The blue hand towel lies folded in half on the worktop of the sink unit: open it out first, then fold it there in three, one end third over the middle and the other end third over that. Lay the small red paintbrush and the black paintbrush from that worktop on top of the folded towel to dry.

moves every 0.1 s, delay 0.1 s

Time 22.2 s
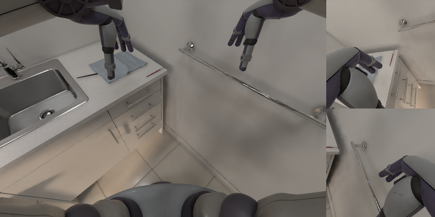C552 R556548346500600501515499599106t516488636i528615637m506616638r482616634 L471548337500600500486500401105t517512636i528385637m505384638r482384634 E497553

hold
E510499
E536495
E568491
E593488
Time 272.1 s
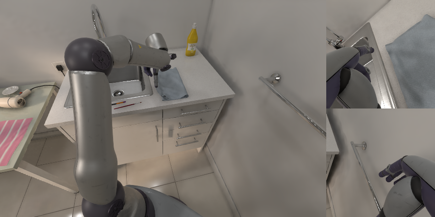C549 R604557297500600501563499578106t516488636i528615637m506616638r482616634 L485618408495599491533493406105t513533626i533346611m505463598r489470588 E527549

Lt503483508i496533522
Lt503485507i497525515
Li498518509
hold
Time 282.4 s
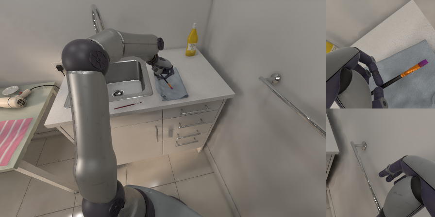C549 R604557297500600501563499578106t516488636i528615637m506616638r482616634 L503619409495599511414502449000t517459613i524442615m505468582r489471572 E527549

L530515524501517499500
L526518520501514499500
L519519515500511500500
L511519510500507500500
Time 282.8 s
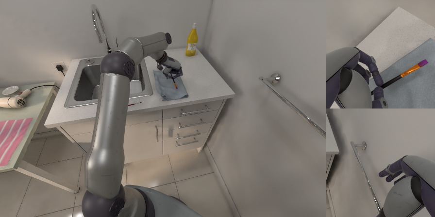C549 R604557297500600501563499578106t516488636i528615637m505616638r482616634 L515626418498599512404502471000t517459613i524442615m506468582r489471572 E527549

L505519505
L502516501
L500512500
L499507501
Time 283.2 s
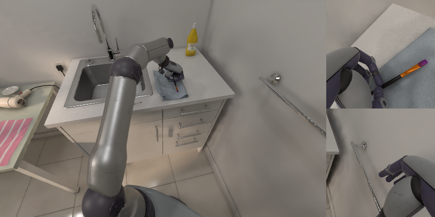C549 R604557297500600501563499578106t516488636i528615637m506616638r482616634 L518633420499599512403502475000t517459613i524442615m505468582r489471572 E527549

L500504501i500505496
L500502500
hold
hold
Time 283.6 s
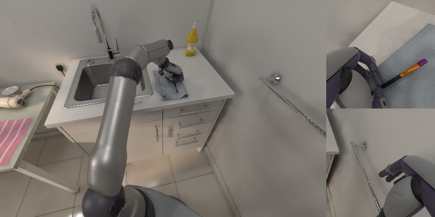C549 R604557297500600501563499578106t516488636i528615637m506616638r482616634 L517636420499599512403502475000t517459613i524442615m505468582r489471572 E527549

hold
Lt500499499i500502498
Lt500499500i500500501
Lt500501500i500499500
Lt500502500i500498500
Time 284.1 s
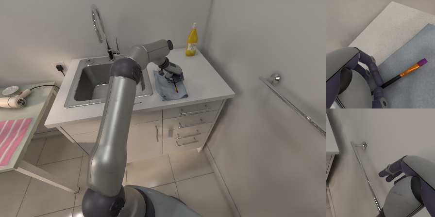C549 R604557297500600501563499578106t516488636i528615637m505616638r482616634 L517636420499599512403502475000t517459613i524442615m506468582r489471572 E527549

Lt500503501i500497500
Lt500504500i500496500
Lt500508500i501490500m500499507r500500507
Lt500506499m500497510r500499510
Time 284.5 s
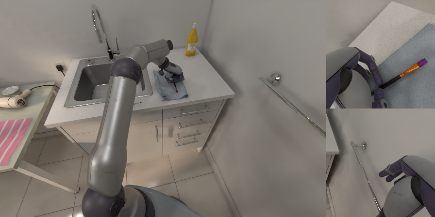C549 R604557297500600501563499578106t516488636i528615637m506616638r482616634 L517636420499599512403502475000t517462614i524439615m505468582r489471572 E527549

Lt500503499m500497510r500498510
Lm500497509r500498509
Lm500498507
Lm500499505r500500504
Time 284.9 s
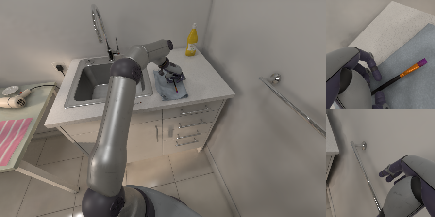C549 R604557297500600501563499578106t516488636i528615637m505616638r482616634 L517636420499599512403502475003t517467613i525431615m506465593r489470584 E527549

Lr500500502
hold
hold
L500497500
L500493500
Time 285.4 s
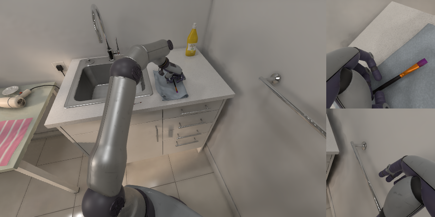C549 R604557297500600501563499578106t516488636i528615637m505616638r482616634 L517635420499599512403502475003t517467612i525431615m505464598r489470588 E527549

L500485500500501500500
L500478500500500500500
L497473499499498501500
L492473497497496502500
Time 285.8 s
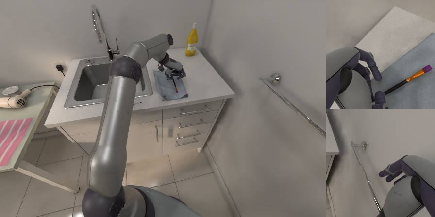C549 R604557297500600501563499578106t516488636i528615637m505616638r482616634 L517628420499599512403502475003t517467612i525431615m506464598r489470588 E527549

L485477494495492504500
L480484492493489505500
L476490490492487506500
L474494490493486507500
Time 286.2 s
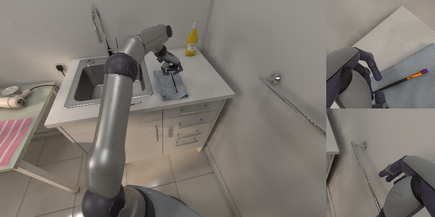C549 R604557297500600501563499578106t516488636i528615637m506616638r482616634 L510619417492600503407494463003t517467612i525431615m506464598r489470588 E527549

L474496489493485507500
L474498489493485507500
L474500489494485507500
L474500489495485507500
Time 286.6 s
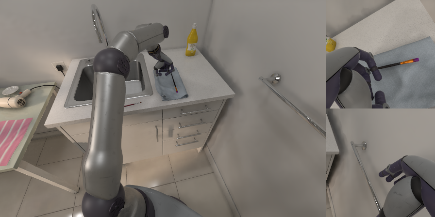C549 R604557297500600501563499578106t516488636i528615637m506616638r482616634 L499618412483598491418481446003t517467612i525431615m506464598r489470588 E527549

L475500489496485507500
L475500488497485507500
L475500488498484507500
L475499488499484507500
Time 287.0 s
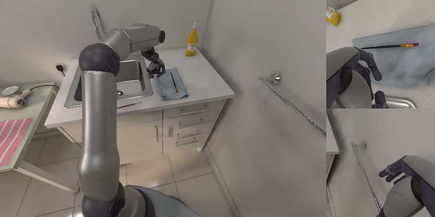C549 R604557297500600501563499578106t516488636i528615637m505616638r482616634 L486618406476595479437469428003t517467612i525431615m505464598r489470588 E527549

L475499488499484506500
L475500487500484506500
L477500487501484506500
L477500487502484506500
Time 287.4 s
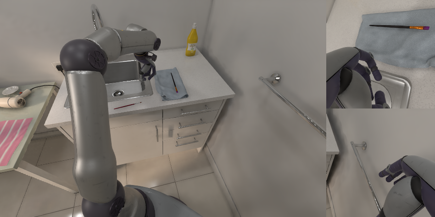C549 R604557297500600501563500578106t516488636i528615637m506616638r482616634 L475617400474593473460464416003t517467612i525431615m506464598r489470588 E527549

L477500486503484506500
L478500486504484505500
L479500485505484504500
L479500484506484504500
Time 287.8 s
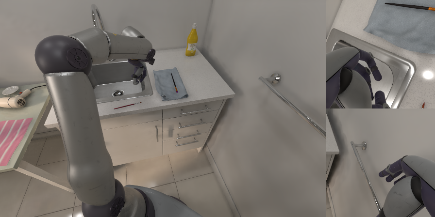C549 R604557297500600501563500578106t516488636i528615637m506616638r482616634 L466617395474592471482466408003t517467612i525431615m505464598r489470588 E527549

L481499484507484503500
L483500484508484502500
L485500482509485502500
L487500481510486501500
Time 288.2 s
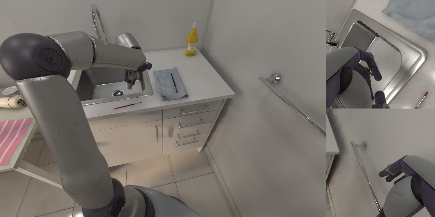C549 R604557297500600501563500578106t516488636i528615637m506616638r482616634 L457617387477594476509478403003t517467612i525431615m506464598r489470588 E527549

L489502479511487499500
L491505478511487497500
L494509477511488496500
L496512477510490496500
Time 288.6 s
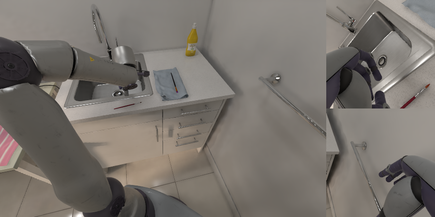C549 R604557297500600501563500578106t516488636i528615637m505616638r482616634 L453618379481597487526492404003t517467612i525431615m506464598r489470588 E527549

L499511481508492496500
L500508488505495497500
L500505494502498498500
hold
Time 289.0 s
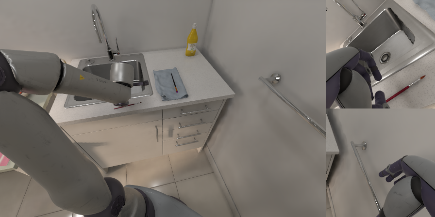C549 R604557297500600501563499578106t516488636i528615637m506616638r482616634 L453623371488599497537502407003t517467612i525431615m506464598r489470588 E527549

hold
hold
L501507500
L502514501500499500500
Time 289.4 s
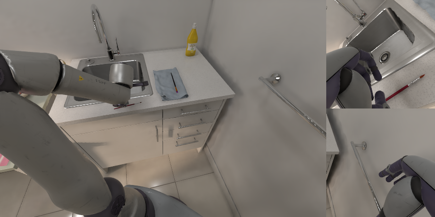C549 R604557297500600501563499578106t516488636i528615637m506616638r482616634 L453623371488599497537502407003t517467612i525431615m506464598r489470588 E527549

L502520501
L502523500
L501519500
L500511500
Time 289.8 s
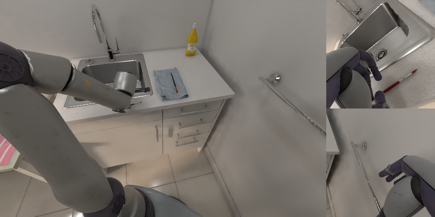C549 R604557297500600501563499578106t516488636i528615637m506616638r482616634 L454631371488599497538502407003t517467612i525431615m506464598r489470588 E527549

hold
L500501500
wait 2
L500501500
L500503500
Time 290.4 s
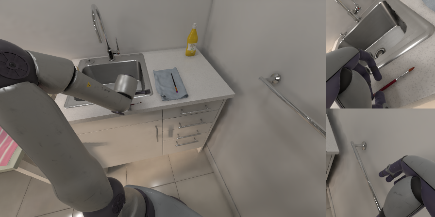C549 R604557297500600501563499578106t516488636i528615637m505616638r482616634 L454634372488599497538502407003t517467612i525431615m505464598r489470588 E527549

L500505500
L500506500
L500506500
L500506500
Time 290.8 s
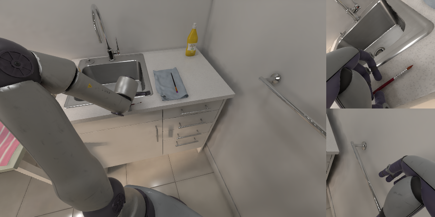C549 R604557297500600501563499578106t516488636i528615637m506616638r482616634 L454636371488599497538502407003t517467612i525431615m506464598r489470588 E527549

L500506500
L500499499
hold
hold
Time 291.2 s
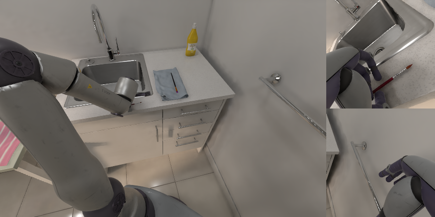C549 R604557297500600501563499578106t516488636i528615637m506616638r482616634 L454637371488599498538502407003t517467612i525431614m505464598r489470588 E527549

hold
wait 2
Lt500495501i499505500
hold
Lt500496500i499505500
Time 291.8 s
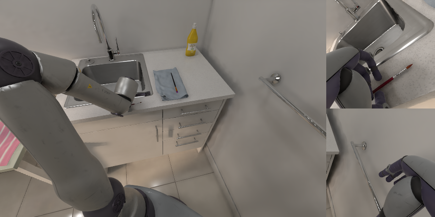C549 R604557297500600501563499578106t516488636i528615637m505616638r482616634 L454637371488599497538502407003t517467613i525431614m506464598r489470588 E527549

Lt500498500i499505500
Li500505500
Lt500498500i499505500
Lt500497500i499505500
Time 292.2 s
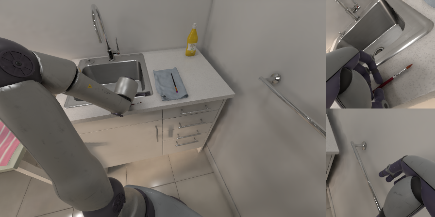C549 R604557297500600501563499578106t516488636i528615637m505616638r482616634 L454637371488599497538502407000t517462613i524439615m506464598r489470588 E527549

Lt500496500i500505500
Lt500496500
L500501500t500501499i500501499
Lt501499497i500502497m500501498r500500498
